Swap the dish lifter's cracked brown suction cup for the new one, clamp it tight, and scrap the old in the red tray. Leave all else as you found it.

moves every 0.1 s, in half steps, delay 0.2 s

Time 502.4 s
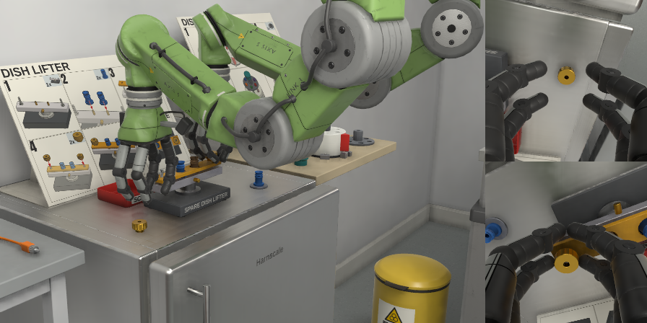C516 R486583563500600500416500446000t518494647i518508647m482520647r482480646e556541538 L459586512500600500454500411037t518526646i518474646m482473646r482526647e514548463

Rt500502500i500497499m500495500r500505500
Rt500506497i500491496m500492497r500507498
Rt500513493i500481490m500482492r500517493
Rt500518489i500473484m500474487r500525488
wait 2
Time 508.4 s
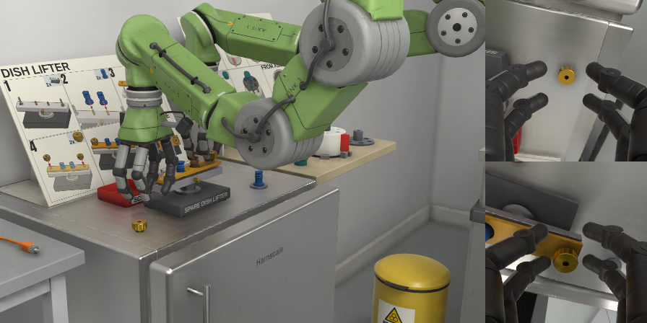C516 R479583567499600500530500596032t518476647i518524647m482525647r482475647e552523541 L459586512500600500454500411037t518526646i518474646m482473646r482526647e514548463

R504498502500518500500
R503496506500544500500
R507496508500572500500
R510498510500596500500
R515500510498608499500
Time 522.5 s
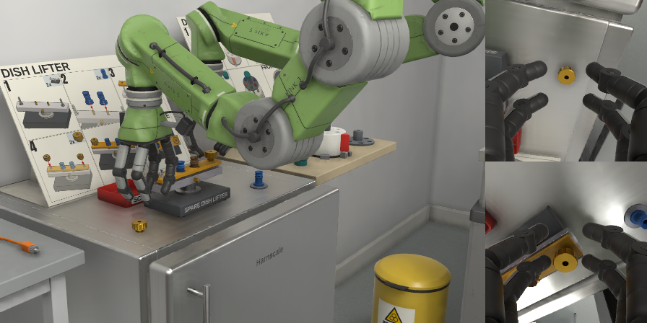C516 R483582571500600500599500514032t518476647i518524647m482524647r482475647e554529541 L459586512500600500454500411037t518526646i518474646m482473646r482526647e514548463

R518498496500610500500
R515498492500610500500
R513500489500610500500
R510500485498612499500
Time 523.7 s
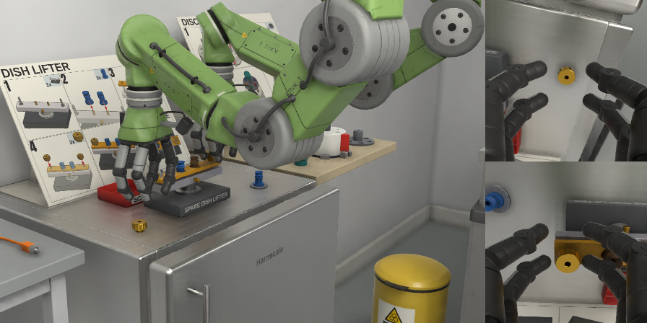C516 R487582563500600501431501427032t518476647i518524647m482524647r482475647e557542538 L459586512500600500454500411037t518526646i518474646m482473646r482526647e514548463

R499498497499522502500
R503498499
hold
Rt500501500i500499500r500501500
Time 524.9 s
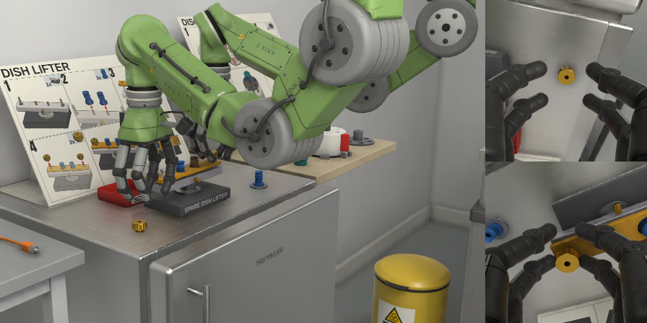C516 R486582563500600500416500446013t518486647i518515647m482521647r482482648e556543538 L459586512500600500454500411037t518526646i518474646m482473646r482526647e514548463

Rt500505500i500495500m500499499
Rt500505500i500495500m500499500
Rt500505500i500495500m500499500
Rt500504500i500495500
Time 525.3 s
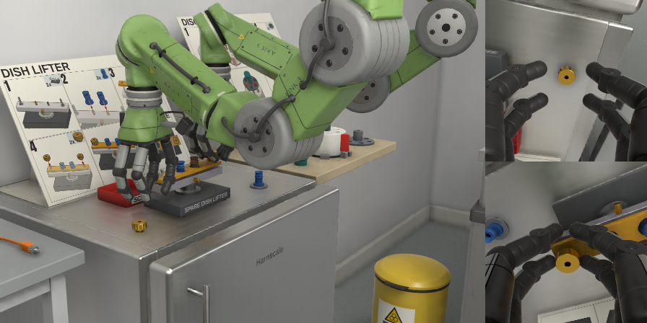C516 R486582563500600500416500446002t518492647i518510647m482521647r482481647e556543538 L459586512500600500454500411037t518526646i518474646m482473646r482526647e514548463

Rt500502498i500495497m500495498r500506498
Rt500508495i500488493m500486495r500514495
Rt500514492i500479488m500477491r500523490
Rt500516491i500477487m500474489r500526488
hold
Ri500478487
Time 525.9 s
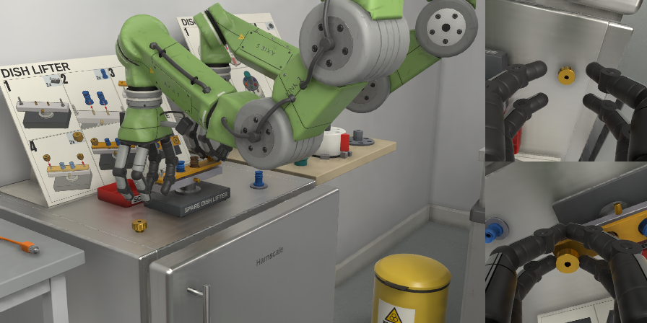C516 R486583563500600500416500446000t518495645i518505645m482519646r482484646e556543538 L459586512500600500454500411037t518526646i518474646m482473646r482526647e514548463

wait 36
R504498500500486500500
R505498503500464500500
R508498506500440500500
R510496507502420501500
R509496509502412501500
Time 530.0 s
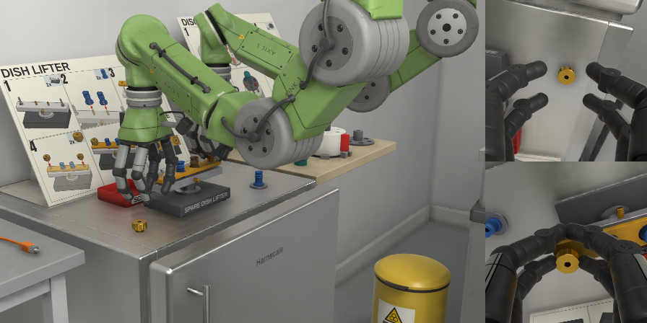C516 R487583563500600500427500431000t518495645i518505645m482518646r482484646e557542539 L459586512500600500454500411037t518526646i518474646m482473646r482526647e514548463

R507496513500410500500
R504496514500410500500
R502496513502408501500
R501496512502408501500
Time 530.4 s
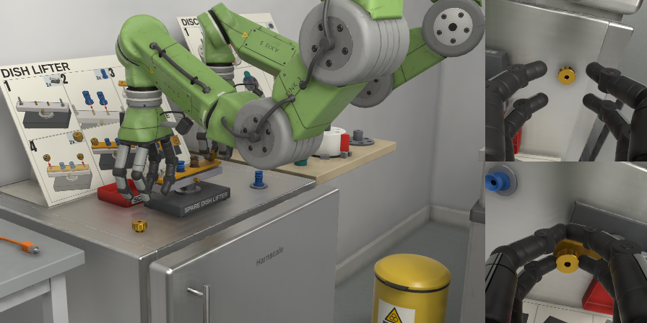C516 R488582566500600499484499401000t518495645i518505645m482518646r482484646e558539539 L459586512500600500454500411037t518526646i518474646m482473646r482526647e514548463

R499494511500408500500
R497494510500410500500
R495494509502410501500
R494494508502408501500
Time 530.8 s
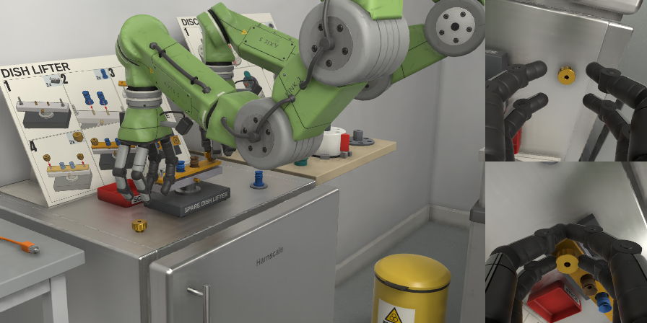C516 R487582569500600500551499414000t518495645i518505645m482518646r482483646e557536540 L459586512500600500454500411037t518526646i518474646m482473646r482526647e514548463

R493492505499408502500
R491492504499408502500
R489492503501408503500
R490492502502410501500
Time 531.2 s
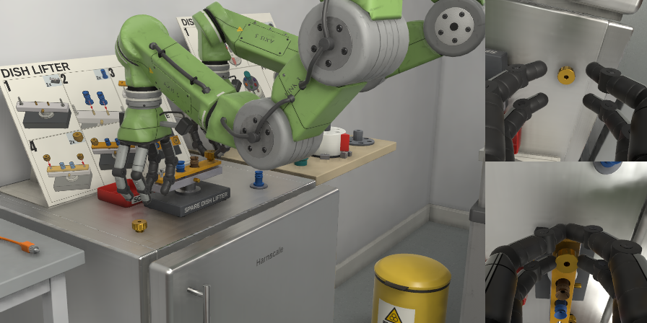C516 R485582570500600500594500465000t518495645i518505645m482517646r482483647e555533541 L459586512500600500454500411037t518526646i518474646m482473646r482526647e514548463

R489494499500410500500
R490494497500408500500
R491492495499408502500
R492492494499408502500
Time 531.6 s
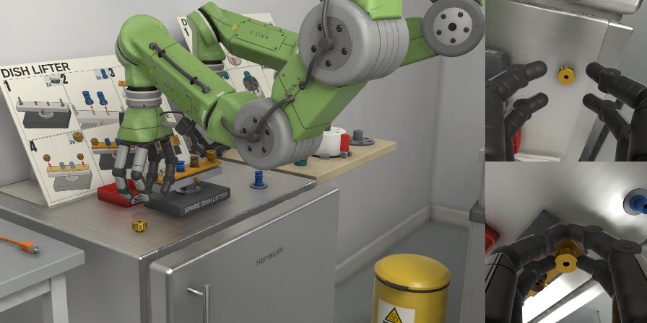C516 R482582570500600500595500532000t518495645i518505645m482517646r482482647e553529541 L459586512500600500454500411037t518526646i518474646m482473646r482526647e514548463

R494492490500408500500
R496492491500418500500
R498492492500434500500
R501492494500456500500
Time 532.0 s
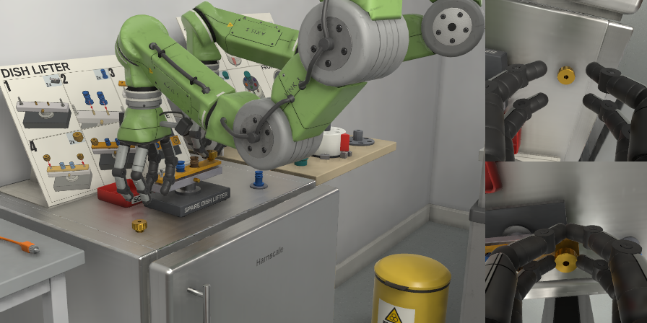C516 R480582568500600500553500585000t518495645i518505645m482517646r482482647e552526541 L459586512500600500454500411037t518526646i518474646m482473646r482526647e514548463

R501492498
R502492501500496500500
Re500482500
hold
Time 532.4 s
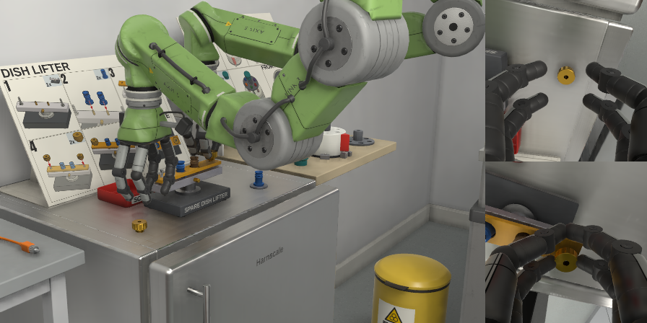C516 R479582567500600500529500596000t518495645i518505645m482517646r482482647e552525541 L459586512500600500454500411037t518526646i518474646m482473646r482526647e514548463

hold
hold
R503498499500500500500
hold
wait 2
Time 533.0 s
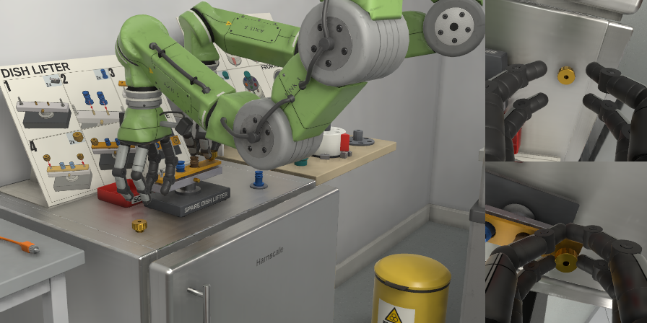C516 R479582567500600500529500596000t518495645i518505645m482517646r482482647e552525541 L459586512500600500454500411037t518526646i518474646m482473646r482526647e514548463

hold
R503498499500500500500
hold
R503498499
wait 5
Rm500477489
Rt500507496i500487493m500484493r500519492
Rt500492500i500505499m500496498r500505497
Rt500482501i500517501m500506500r500495500
Rt500482502i500519502m500507501r500493500
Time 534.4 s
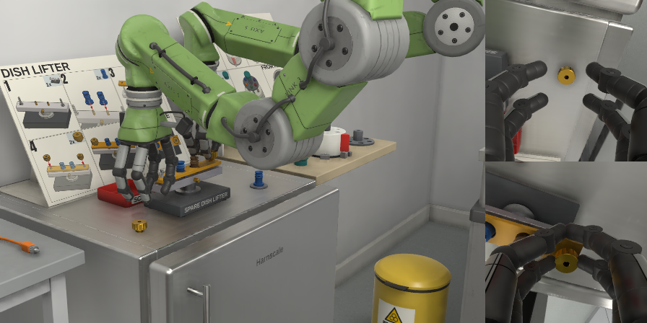C516 R479582567500600499529501596000t518494645i518505645m482518646r482482647e552525541 L459586512500600500454500411037t518526646i518474646m482473646r482526647e514548463

Rt500488501i500515502m500507501r500493500
Rm500504501r500496500
Rm500501500r500499500
hold
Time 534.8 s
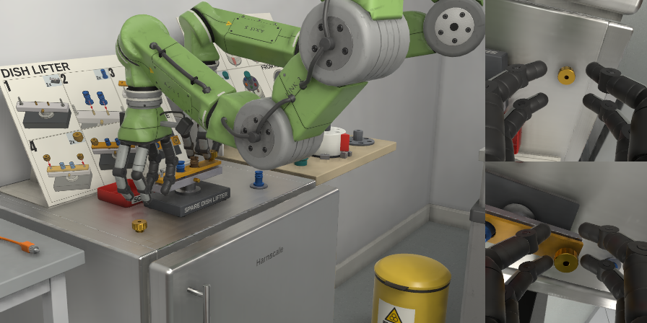C516 R479582567500600500529500596030t518477647i518523646m482524647r482476646e552525541 L459586512500600500454500411037t518526646i518474646m482473646r482526647e514548463

Rm500499500
R503498499500506500500
R504496505502530501500
R507494508502556501500
R510494510500582500500
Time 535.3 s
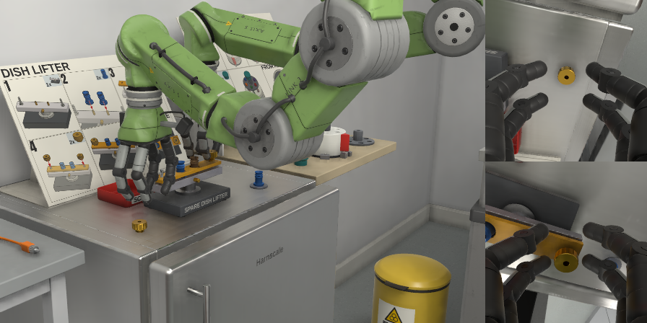C516 R479582567500600500533500594032t518476646i518524647m482524647r482475646e552525541 L459586512500600500454500411037t518526646i518474646m482473646r482526647e514548463

R512498511500602500500
R515500510500610500500
R517500507500610500500
R519500503500610500500
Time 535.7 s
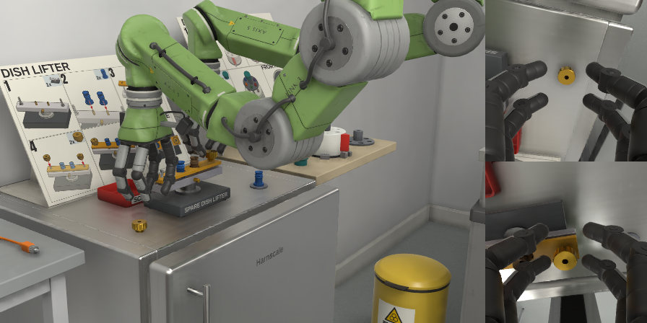C516 R481581570500600500584500555032t518476646i518524647m482524647r482476646e553528541 L459586512500600500454500411037t518526646i518474646m482473646r482526647e514548463

R519502499500610500500
R516500495500610500500
R515498492500610500500
R515498490500612500500
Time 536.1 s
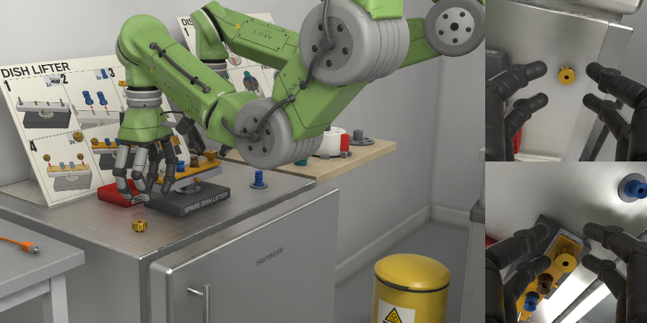C516 R485582571500600500597501475032t518476646i518524647m482524647r482476646e556533541 L459586512500600500454500411037t518526646i518474646m482473646r482526647e514548463

R512500486498612499500
R509500484498612499500
R507500483500610500500
R503500481500610500500
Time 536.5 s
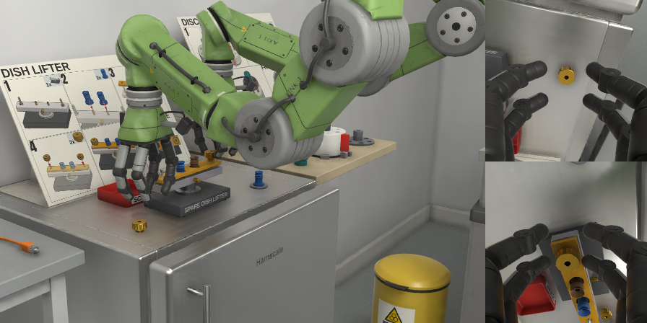C516 R487582569500600500546500411032t518476646i518524647m482524647r482476646e557537540 L459586512500600500454500411037t518526646i518474646m482473646r482526647e514548463

R501502482500610500500
R495502484498610499500
R493502483498608499500
R493500487500592500500
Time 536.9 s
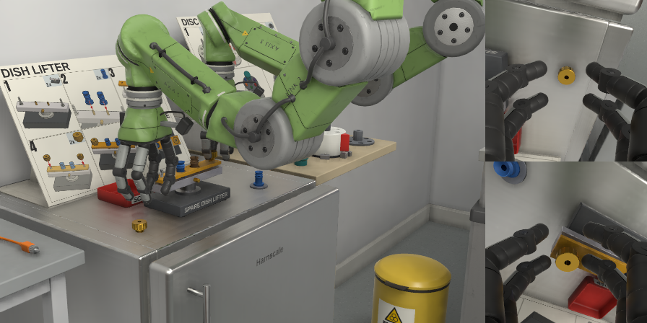C516 R487582565500600501466500406032t518476646i518524647m482524647r482476646e557541539 L459586512500600500454500411037t518526646i518474646m482473646r482526647e514548463

R496498491500572500500
R498498495499540502500
hold
R503498499500502500500
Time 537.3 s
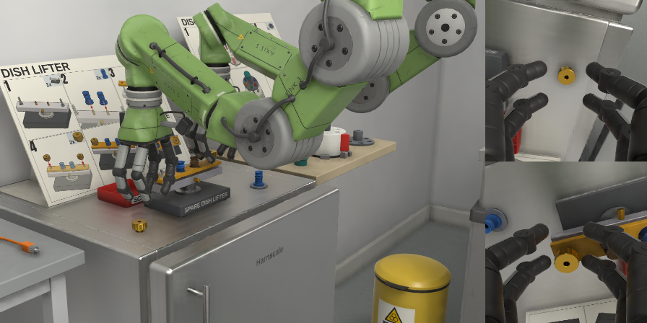C516 R486582563500600500417500444032t518476646i518524647m482524647r482476646e556543539 L459586512500600500454500411037t518526646i518474646m482473646r482526647e514548463

hold
hold
R501500498t500502500i500497500m500497500r500502500
Rt500504500i500495500m500494500r500505500
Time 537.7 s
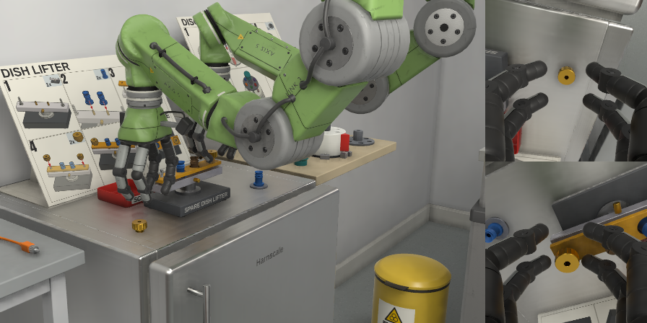C516 R486582563500600500416500446032t518476646i518524647m482524647r482476646e556543539 L459586512500600500454500411037t518526646i518474646m482473646r482526647e514548463

Rt500504500
Rt500504500i500495500m500494500r500505500
Rt500504500i500495500m500494500r500505500
Rt500504500i500495500m500499499r500505500
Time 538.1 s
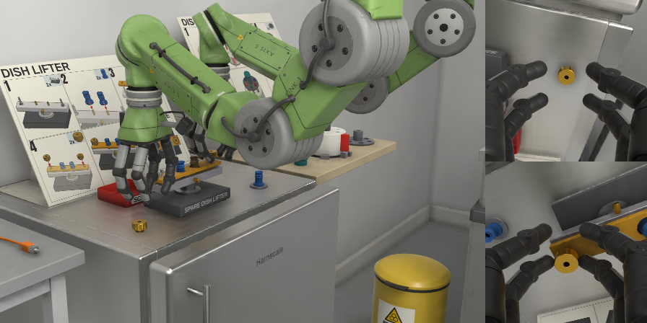C516 R486582563500600500416500446023t518480646i518519647m482519647r482480646e556543539 L459586512500600500454500411037t518526646i518474646m482473646r482526647e514548463

Rt500504500i500495500m500500499r500499500
Rt500504500i500495500
Rt500504500i500495500r500499499
Rt500504500i500495500
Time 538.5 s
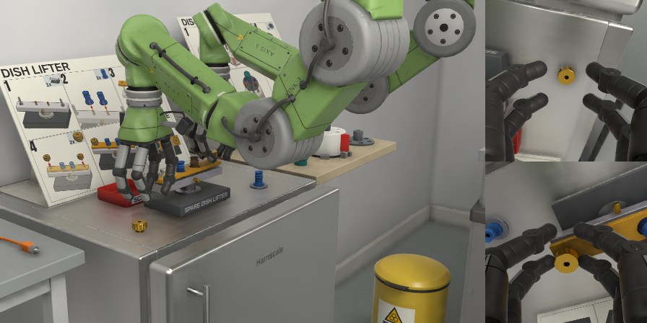C516 R486582563500600500416500446012t518485646i518514647m482520647r482480647e556543539 L459586512500600500454500411037t518526646i518474646m482473646r482526647e514548463

Rt500504500i500495500
Rt500504500i500495500
Rt500504500i500495500
Rt500504500i500496500r500499500
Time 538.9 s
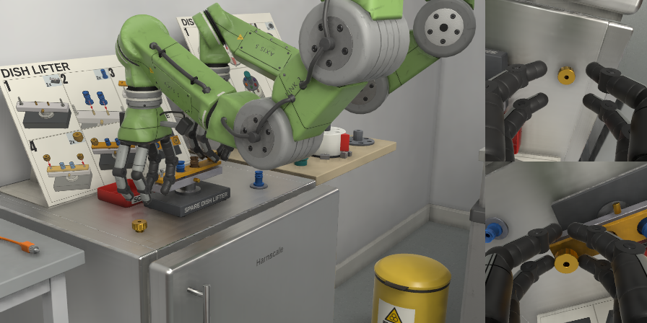C516 R486582563500600500416500446002t518490646i518508647m482520647r482480646e556543539 L459586512500600500454500411037t518526646i518474646m482473646r482526647e514548463

Rt500504500
Rt500502499i500495498m500495499r500504499
Rt500507496i500487493m500487495r500513496
Rt500513493i500478488m500478491r500521492
Rt500516491i500475485m500474488r500525489
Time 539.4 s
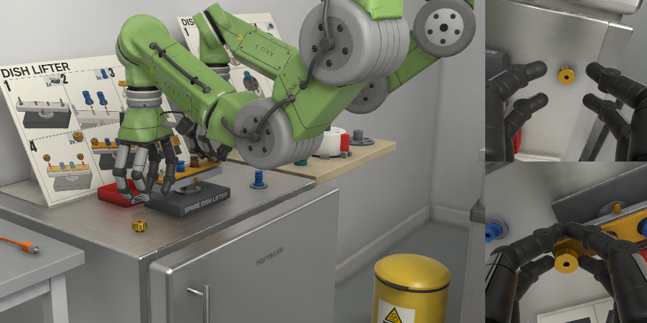C516 R486582563500600500416500446000t518493646i518505647m482519647r482481646e556543539 L459586512500600500454500411037t518526646i518474646m482473646r482526647e514548463

hold
hold
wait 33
R503498499500496500500
R505496503500476500500
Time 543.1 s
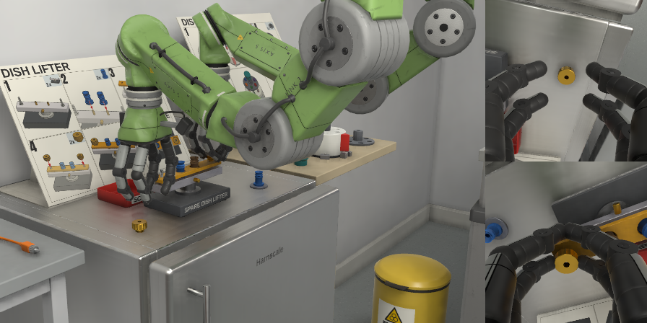C516 R486583563500600500416500446000t518494646i518504646m482518646r482482646e556543539 L459586512500600500454500411037t518526646i518474646m482473646r482526647e514548463

R508496506500454500500
R510496510502432501500
R511494513502418501500
R509494516500410500500
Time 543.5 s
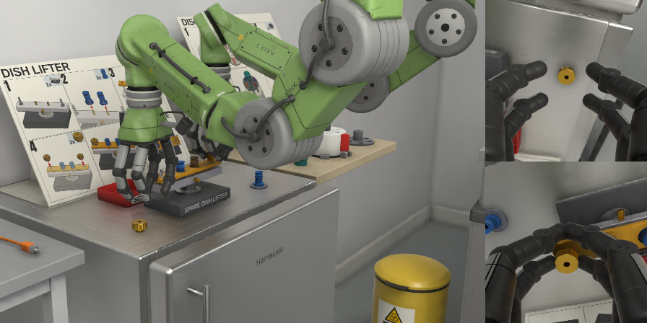C516 R487582563500600500431500427000t518494646i518504646m482518646r482483646e557542539 L459586512500600500454500411037t518526646i518474646m482473646r482526647e514548463

R507496517500408500500
R505494516502410501500
R503494515502410501500
R500494516502408501500
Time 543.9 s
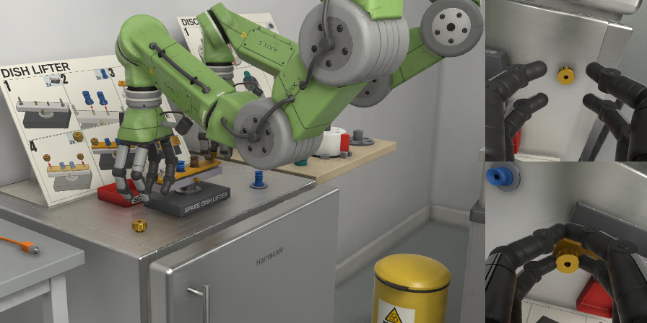C516 R488582566500600500492500400000t518494646i518504646m482518646r482483645e557539539 L459586512500600500454500411037t518526646i518474646m482473646r482526647e514548463

R499492515501408503500
R495492513501410503500
R493492512502408501500
R493490510502408501500
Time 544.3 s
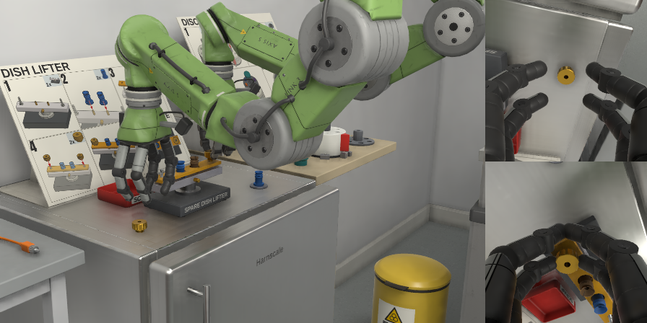C516 R487582569500600500556500417000t518494646i518504646m482518646r482483646e557536540 L459586512500600500454500411037t518526646i518474646m482473646r482526647e514548463

R492490507501408503500
R490490506499408502500
R489490503500410500500
R488490501501408503500
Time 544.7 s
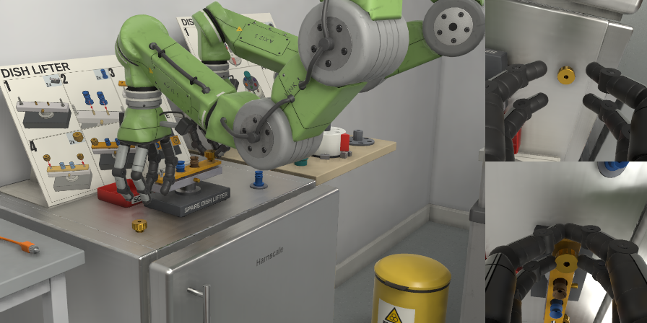C516 R484582571500600500598500480000t518494646i518504646m482517646r482482646e555533541 L459586512500600500454500411037t518526646i518474646m482473646r482526647e514548463

R488492498501408503500
R489498494500410500500
R488498493500410500500
R490498493500408500500
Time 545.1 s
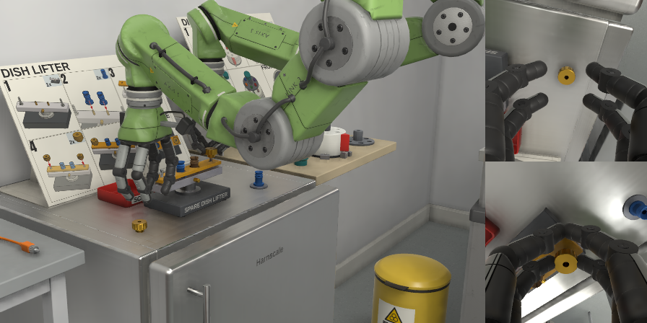C516 R482581570500600500592500539000t518494646i518504646m482517646r482482646e553529542 L459586512500600500454500411037t518526646i518474646m482473646r482526647e514548463

R494498490500412500500
R497496489500424500500
R500498491499442502500
R501498494499468502500
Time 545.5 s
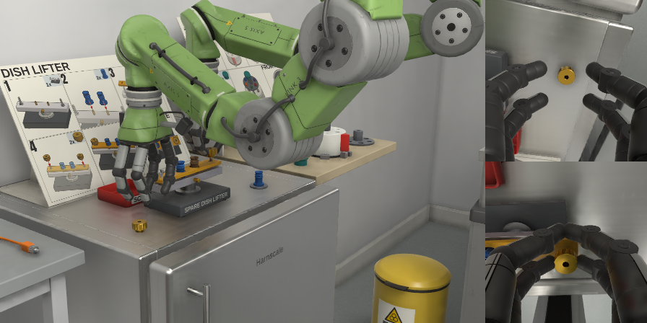C516 R479581568500600500549500587000t518494646i518504646m482517646r482482646e551526541 L459586512500600500454500411037t518526646i518474646m482473646r482526647e514548463

R501498498500488500500
hold
hold
hold
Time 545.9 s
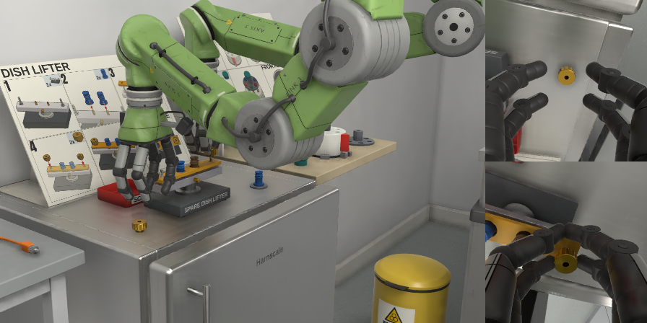C516 R479581568500600500529500596000t518494646i518504646m482517646r482482646e551525541 L459586512500600500454500411037t518526646i518474646m482473646r482526647e514548463

hold
hold
hold
hold
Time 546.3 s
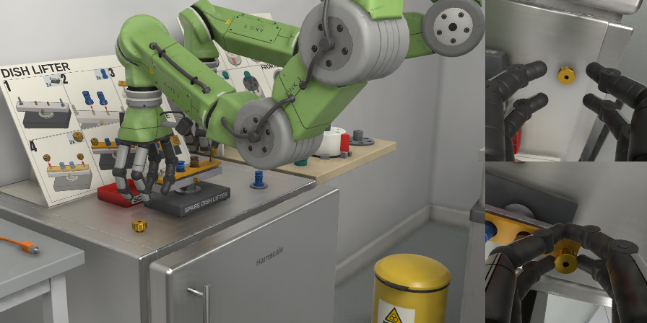C516 R479581568500600500529500596000t518494646i518504646m482517646r482482646e551525541 L459586512500600500454500411037t518526646i518474646m482473646r482526647e514548463

hold
R503496499
R503492499
R503488499
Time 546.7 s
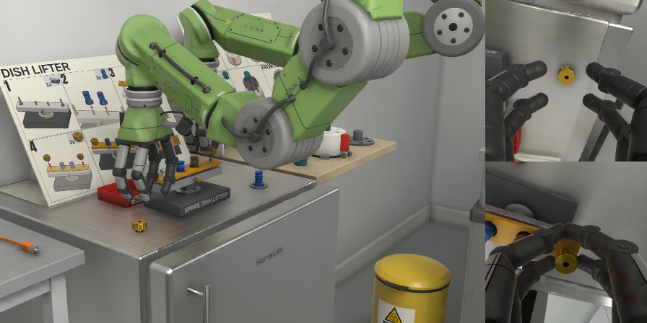C516 R479581568500600500529500596000t518494646i518504646m482517646r482482646e552525541 L459586512500600500454500411037t518526646i518474646m482473646r482526647e514548463

R503486499
R503484499
R504482497
hold
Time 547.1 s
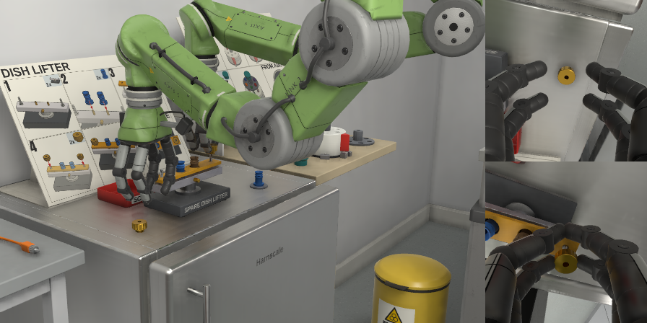C516 R479578568500600500529500596000t518494646i518504646m482517646r482482646e552524541 L459586512500600500454500411037t518526646i518474646m482473646r482526647e514548463

hold
R501498498
hold
hold
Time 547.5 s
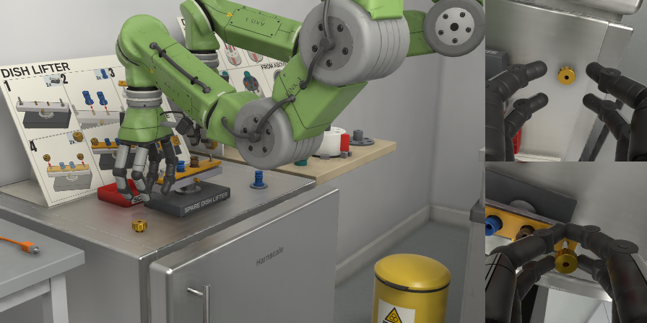C516 R479576567500600500529500596000t518494646i518504646m482517646r482482646e552524541 L459586512500600500454500411037t518526646i518474646m482473646r482526647e514548463

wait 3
R503498504 L502494501500504500500t500505500i500495500m500495501r500505500
R505498507 L503490504500510500500t500506500
R504496514 L502486505500516500500r500505500
R504494518 L502480510500522500500t500502500m500498500
R506494523 L502476513500526500500i500499500
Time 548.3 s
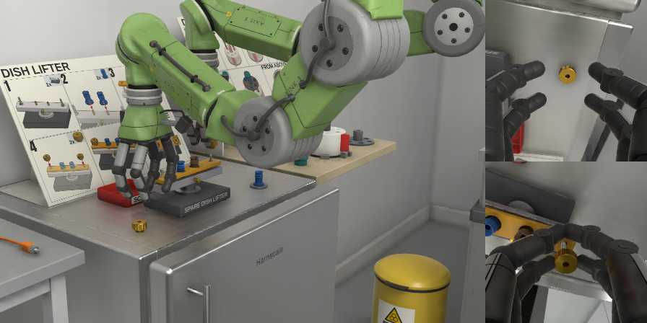C516 R480576569500600500529500596000t518494646i518504646m482517646r482482646e551523542 L459585512500600500450500414045t518531647i518470647m482470647r482530647e513547463

R509496525 L501474514500530500500
R508496527 L502474517500532500500
R505498528500502500500 L503472520500534500500
R506500531 L504472518500534500500
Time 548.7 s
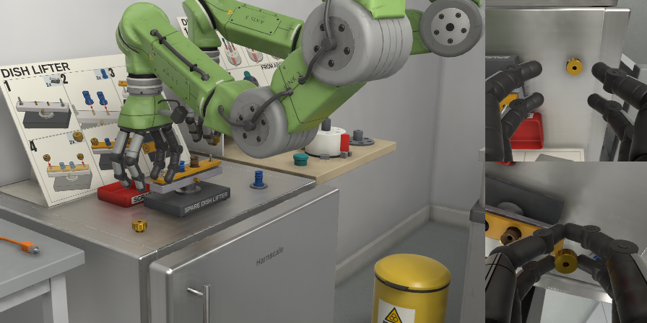C516 R481576574500600500529500596000t518494646i518504646m482517646r482482646e551523544 L459580515500600500433500426047t518532647i518469647m482468647r482532647e511543466

R506500531 L502472517500532500500
R506500531 L504474518500532500500
R507504529 L507478522500532500500
R507506529 L510488524500532500500
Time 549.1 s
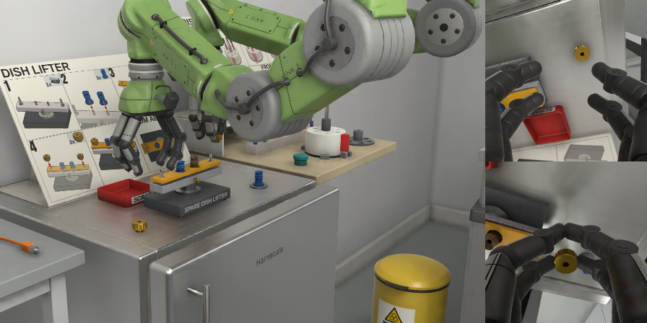C516 R482576581500600500530500595000t518494646i518504646m482517646r482482646e550522547 L459574520500600500417500445047t518532647i518469647m482468647r482532647e510538469

R506506526 L511496526502532501500
R506508526 L513500527502532501500
R506510523 L515500526500534500500
R505510521 L517500527500534500500
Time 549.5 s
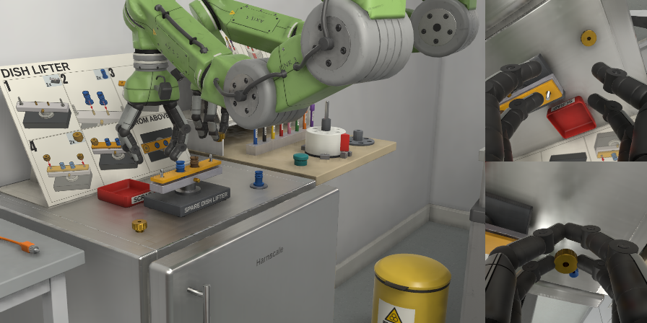C516 R483578587500600499530501595000t518494646i518504646m482517646r482482646e549522549 L461572525500600500406500467047t518532647i518469647m482468647r482532647e510536472

R507514520 L517500527502532501500
R506516519 L516502529502532501500
R503518515 L515502531500532500500
R503520511 L513502530500532500500
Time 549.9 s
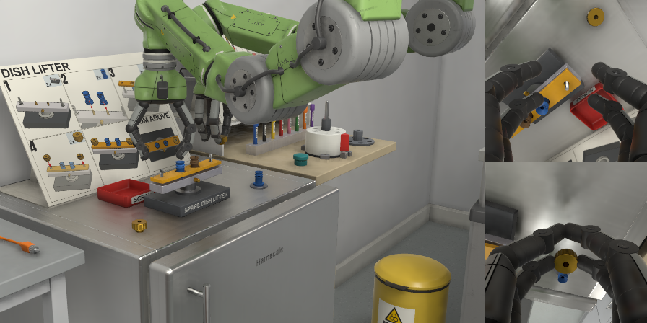C516 R484581592500600500530500595000t518494646i518504646m482517646r482482646e549523552 L464573532500600500400500491047t518532647i518469647m482468647r482532647e510535475

R502522508 L513502530502532501500
R502522505 L514504528502532501500
R504524502 L517504527501532498500
R504526502 L515502526501532498500
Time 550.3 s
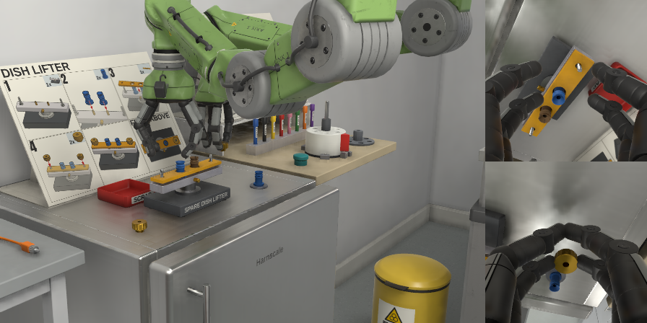C516 R484586595500600500530500595000t518494646i518504646m482517646r482482646e548525553 L467574539500600500401500516047t518532647i518469647m482468647r482532647e510534479

R502528501 L514502528502534501500
R503528499 L514502528502534501500
R503528499 L513500527502532501500
R502526496 L515498524500528500500
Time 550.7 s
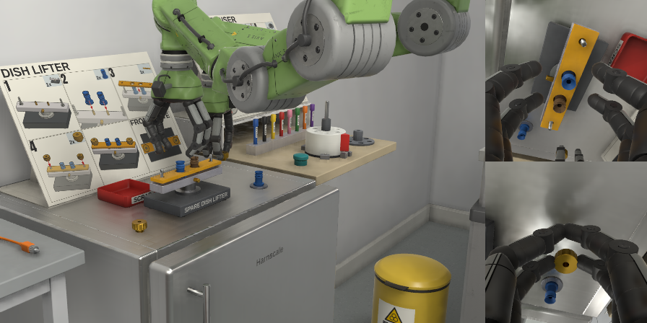C516 R484592596500600500530500595000t518494646i518504646m482517646r482482646e548527553 L470575546500600500408500540047t518532647i518469647m482468647r482532647e510532483

R500522496 L514498521500522500500
R500516496 L509500514502516501500
R501510498 L505500507502512501500
L502498501
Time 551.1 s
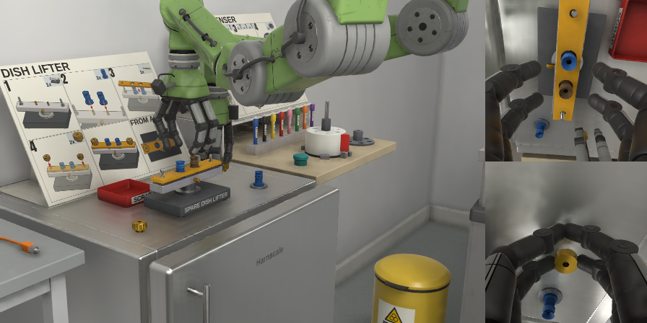C516 R484598596500600500530500595000t518494646i518504646m482517646r482482646e548529553 L473575551500600499418500557047t518532647i518469647m482468647r482532647e510531486

L501498498
R502498496
hold
hold
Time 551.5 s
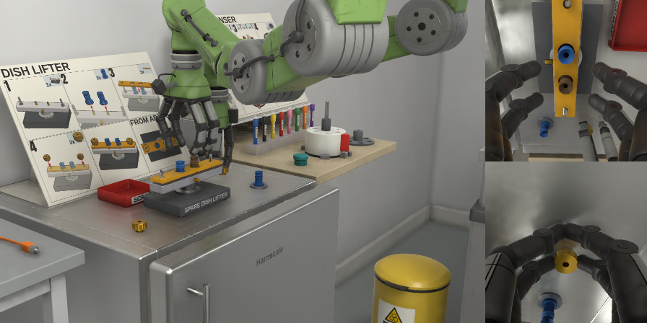C516 R484599596500600500530500595000t518494646i518504646m482517646r482482646e548529553 L473575552500600500420500560047t518532647i518469647m482468647r482532647e510531487

hold
R500498496
hold
hold
R501496498
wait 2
